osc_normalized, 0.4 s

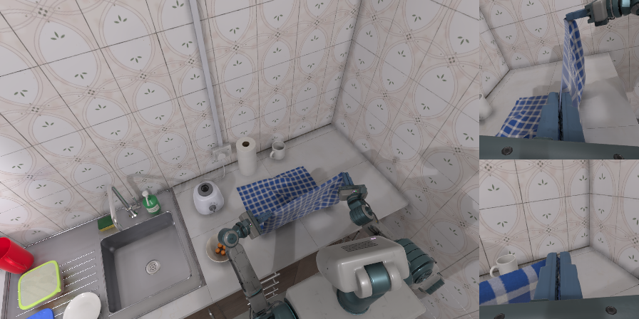R 499 -394 1170, 93 -36 -6, -37 -93 0, 2. L 494 4 1144, 17 -97 -18, -94 -10 -33, 2. Camera -10 277 2236, 60 -20 -77, -41 -91 -8

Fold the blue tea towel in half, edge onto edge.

[0.125, 0.011, -0.196, 0.030, 0.187, 0.142, 0.97, 0.147, 0.021, -0.203, 0.119, -0.005, 0.081, 1.00]
